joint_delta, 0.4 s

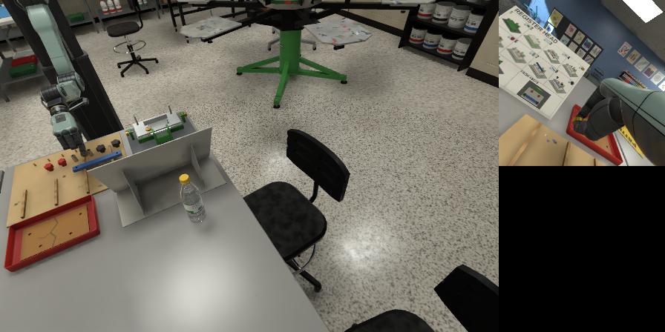R joints 17 20 94 6 -53 -6, 763 -170 1073, 40 -8 -91, 89 -19 41, 0, tips 19 43 149, 22 64 151, 8 54 75, -13 52 68. Torso joints 784. Base. Camera 1829 -147 1747, -57 42 -71, 64 76 -7

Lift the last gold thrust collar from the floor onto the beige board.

R498494486501524500500t502513496i502488496 B500500499
